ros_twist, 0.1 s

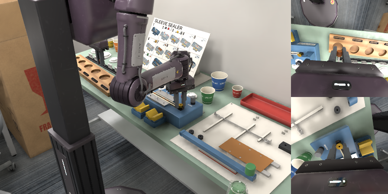R 327 -157 81, 0 0 -100, -92 38 0, 21. L 249 296 169, 0 0 -100, 5 100 0, 17. Base. Camera -479 -870 779, 56 65 -52, 73 -68 -6

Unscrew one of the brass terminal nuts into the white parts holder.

right_twist: {linear: {x: -0.005, y: 0.003, z: 0.010}, angular: {x: -0.04, y: -0.02, z: 1.50}}
right_gripper: {position: 0.000}
left_twist: {linear: {x: 0.000, y: 0.000, z: 0.000}, angular: {x: 0.00, y: 0.00, z: 0.00}}
left_gripper: {position: 0.000}
cmd_vel: {linear: {x: 0.000, y: 0.000}, angular: {z: 0.00}}
